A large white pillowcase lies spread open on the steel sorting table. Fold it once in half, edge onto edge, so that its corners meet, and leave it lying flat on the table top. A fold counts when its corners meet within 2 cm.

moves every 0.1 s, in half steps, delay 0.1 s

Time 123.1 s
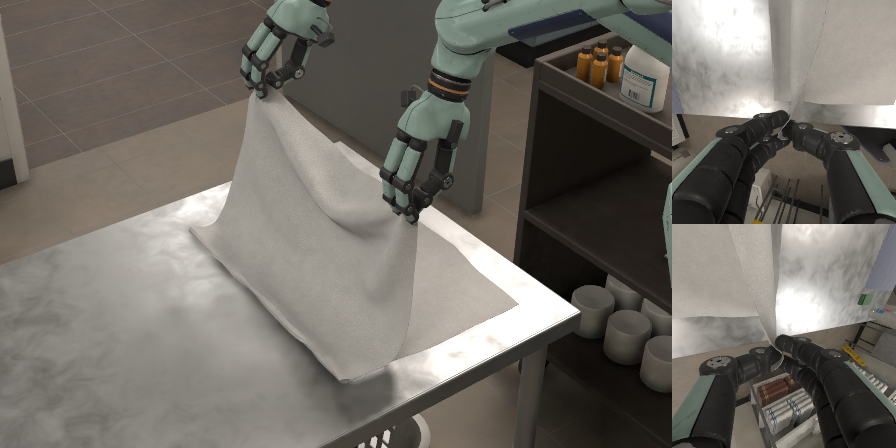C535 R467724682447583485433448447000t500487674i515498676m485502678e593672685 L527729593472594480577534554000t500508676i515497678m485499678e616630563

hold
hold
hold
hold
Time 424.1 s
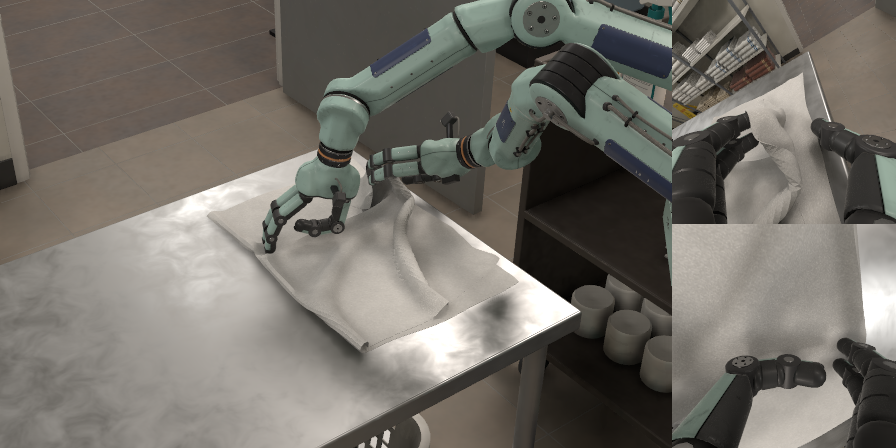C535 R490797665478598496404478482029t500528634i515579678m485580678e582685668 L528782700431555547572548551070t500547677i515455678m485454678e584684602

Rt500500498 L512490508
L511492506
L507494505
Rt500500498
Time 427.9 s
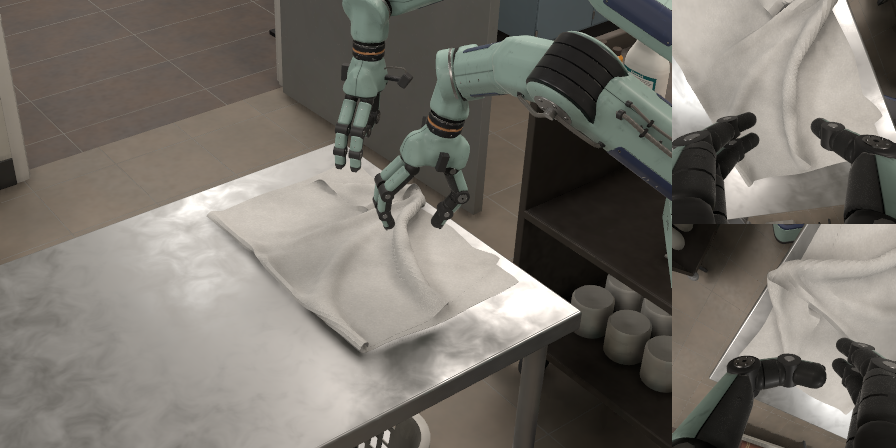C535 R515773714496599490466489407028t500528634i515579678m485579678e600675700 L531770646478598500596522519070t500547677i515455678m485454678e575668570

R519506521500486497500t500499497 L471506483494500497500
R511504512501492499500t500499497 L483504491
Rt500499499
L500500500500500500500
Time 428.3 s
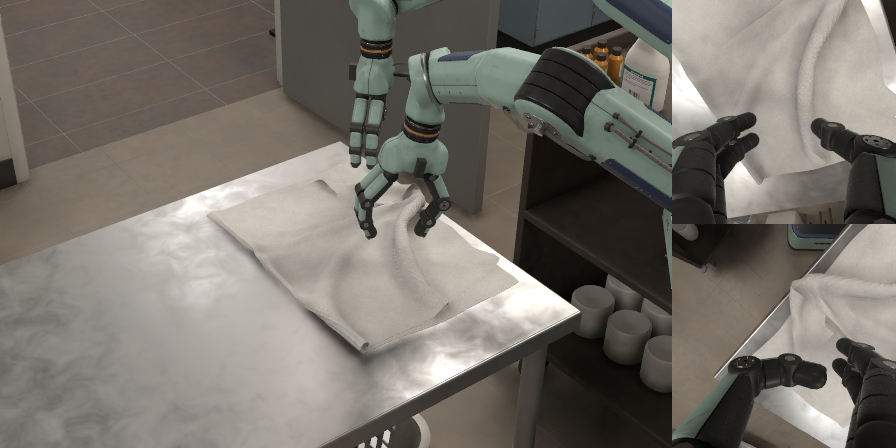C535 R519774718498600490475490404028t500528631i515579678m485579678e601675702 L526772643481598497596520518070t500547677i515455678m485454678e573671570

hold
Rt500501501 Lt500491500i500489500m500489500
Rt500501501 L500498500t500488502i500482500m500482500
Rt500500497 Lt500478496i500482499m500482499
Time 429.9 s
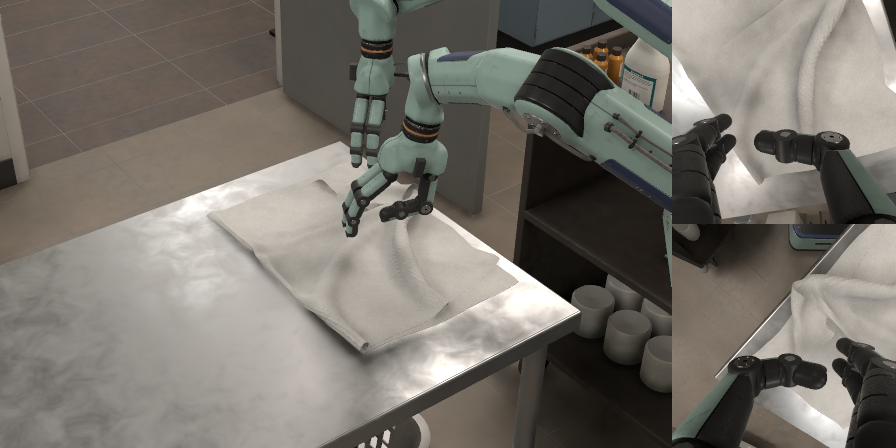C535 R519774718499600491475491404028t500528632i515579678m485579678e601675702 L526771643481598497596520518032t500476646i515421678m485422678e573671570

R506514500 L493518504t500497496
R507522502 L488528508t500499496
R507526505 L485536511t500500496
R507528505 L485540511t500500497
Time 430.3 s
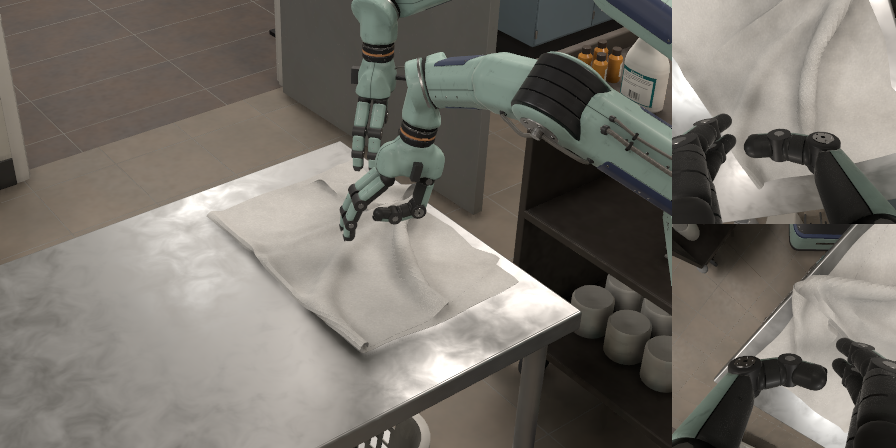C535 R520777718499600491475491404029t500527629i515579678m485579678e601676703 L524776644481598497597519518028t500472640i515421678m485422678e572675572

R506528503 L485540511t500501497
R507528502499500501500t500500501 L484540509t500501497
R507528502 L484540506t500500496
R507528505t500501502 L484540506
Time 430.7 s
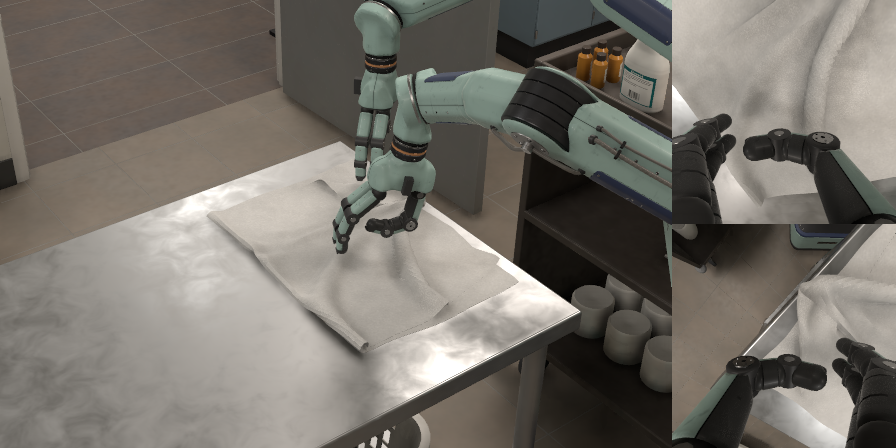C535 R521783719498599490475490404029t500527630i515579678m485579678e601678705 L521785646481598496597519518029t500472636i515421678m485422678e570682576

R506528503t500501502 L486536508t500500497
R504524502 L488530505t500501497
R503520503t500499498 L493524501
R503518503 L496520498t500501497
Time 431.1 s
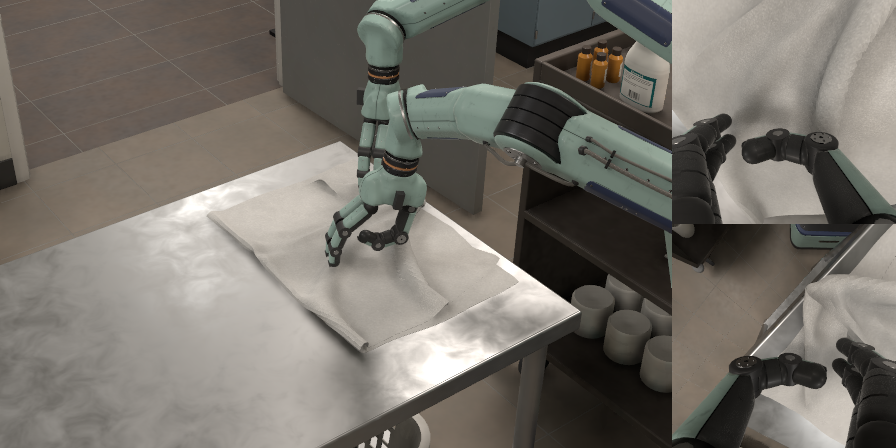C535 R522788719498599490475490404028t500528632i515579678m485579678e600680705 L518791648481598496597519517028t500472632i515421678m485422678e569687578

R501518501t500499497 L497518500t500500497
R501518501 L496518501t500500498
R501518501 L494518503
R503514500t500500501 L496514501
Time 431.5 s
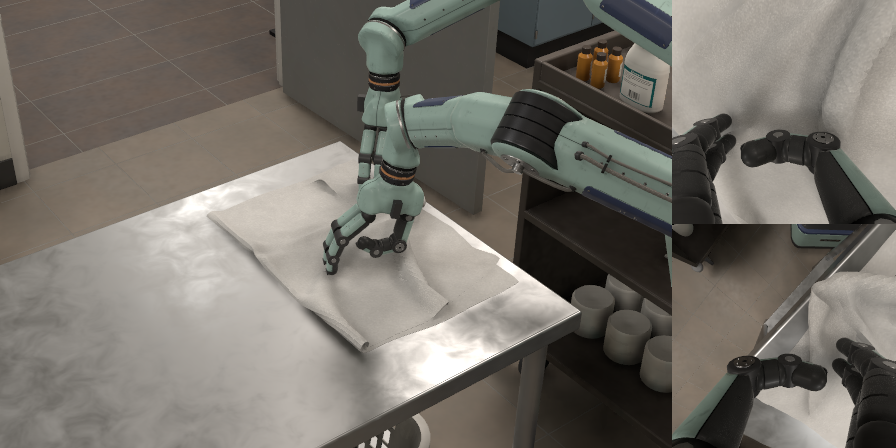C535 R523793720498599490475490404029t500527629i515579678m485579678e600682706 L517796648481598496596520518029t500473629i515421678m485421678e568691579

R501510499 L499512501t500500501
R500508500t500501502 Lt500500502
Rt500501502 Lt500499503
Rt500501503 Lt500499503
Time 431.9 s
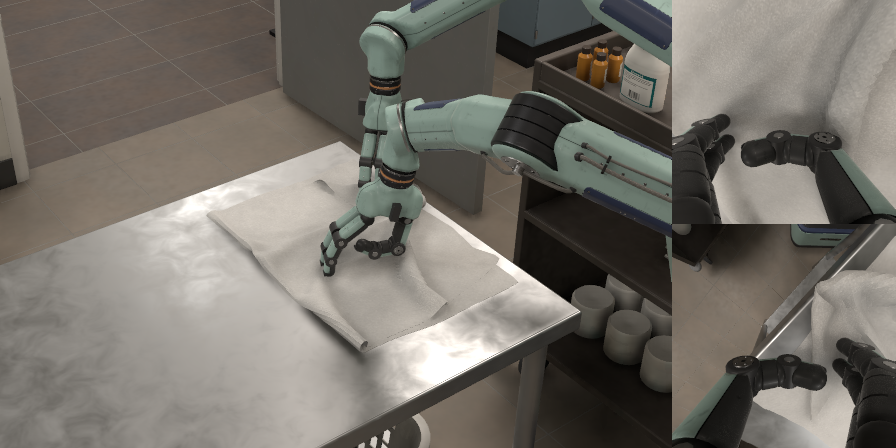C535 R523794720498599489475489404029t500528630i515579678m485579678e600683707 L516797648479598496596521518030t500472630i515419677m485420677e568691579

R500506500503500500500t500500502 Lt500499504
Rt500499498 Lt500499504
Lt500500504
Lt500500502
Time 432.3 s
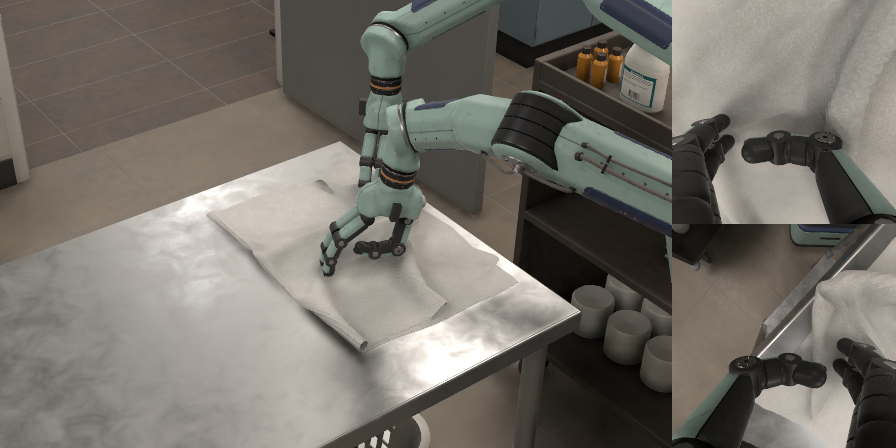C535 R523794720497599489475489404029t500528632i515579678m485580678e600683707 L516797648479598496596522518029t500471634i515419677m485420677e568691579

Lt500500497
hold
Rt500501501
Rt500501502
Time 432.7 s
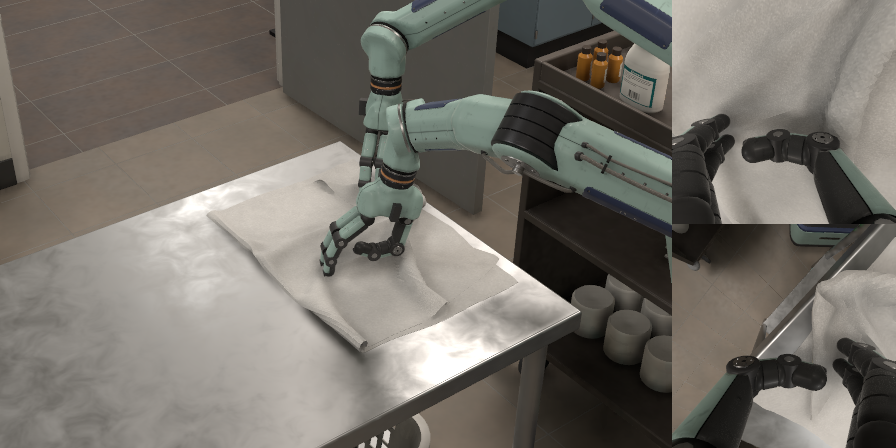C535 R523794720497599489475489404030t500527630i515579678m485580678e600683707 L516797648479598496596522518029t500471633i515419677m485420677e568691579

R498504504t500501503 Lt500501499
R498504507t500500504 Lt500501498
R499504514 Lt500502498
R501504521t500500499 Lt500501498
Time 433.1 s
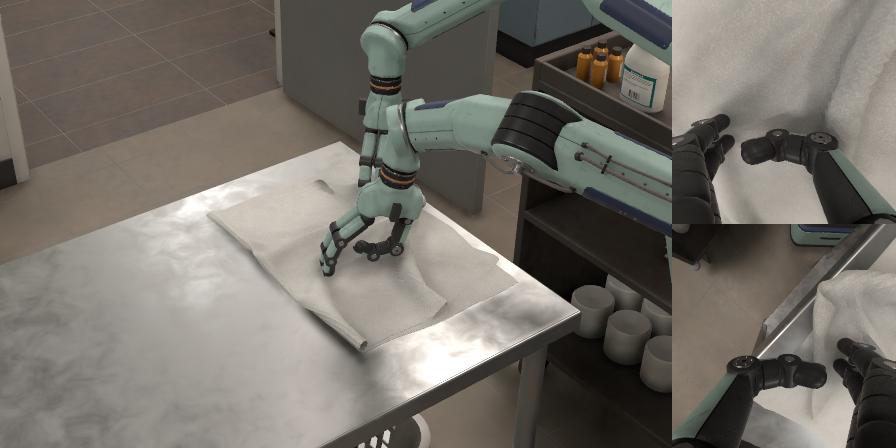C535 R523794721497599489475489404030t500528634i515580677m485580678e600683707 L516797648479598496596522518030t500472631i515419677m485420677e568691579

R502504526t500500498 Lt500501498
R502504528 Lt500500498
R500504530t500500501 Lt500500499
R500504530t500500501 Lt500499502
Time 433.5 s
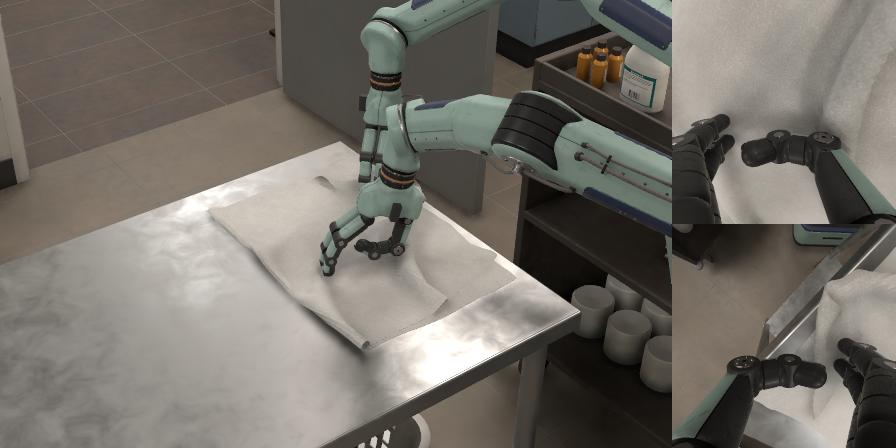C535 R523794726497599489475489404030t500528632i515580677m485581677e600685709 L516797648479598496596522518031t500473629i515419677m485420677e568691579

R502504528t500499497 Lt500499504
R503504530t500499497 Lt500499505
R500502533t500499497 Lt500499505
R500502533
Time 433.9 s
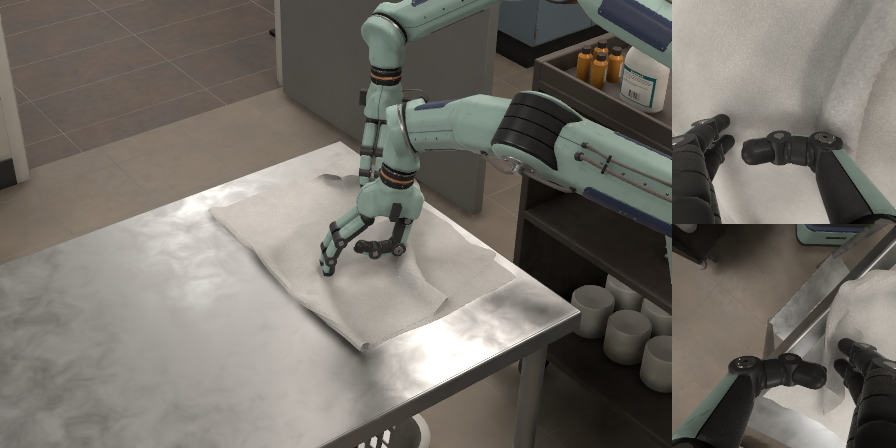C535 R524794732497599489475489404031t500527630i515581677m485581677e601688711 L516797648479598496596522517030t500472633i515419677m485420677e568691579

R502502531
R503504530t500501502 L500508497t500500501
R503504530t500501503 Lt500500498
R503504530t500501504 Lt500500497
